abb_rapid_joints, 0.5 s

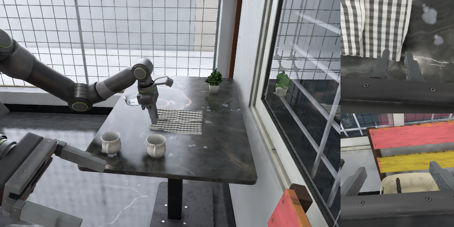R joints 30 29 140 17 -99 26, 547 -270 990, 93 0 -38, 0 -100 0, 110. L joints 30 32 92 30 -110 4, 573 382 753, 19 4 -98, -5 -100 -5, 26. Torso joints 567. Camera 689 -575 1288, -5 88 -47, 100 6 1
T_ROB_R: MoveAbsJ [29.9,28.7,139.6,16.7,-98.9,25.6], vmax, fine, tool0;
T_ROB_R: g_MoveTo 110.0;
T_ROB_L: MoveAbsJ [30.1,31.6,92.0,29.9,-110.1,4.0], vmax, fine, tool0;
T_ROB_L: g_MoveTo 26.2;
Set_torso [567.1];

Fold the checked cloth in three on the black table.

T_ROB_L: MoveAbsJ [29.2,31.3,93.0,29.5,-110.2,4.2], vmax, fine, tool0;
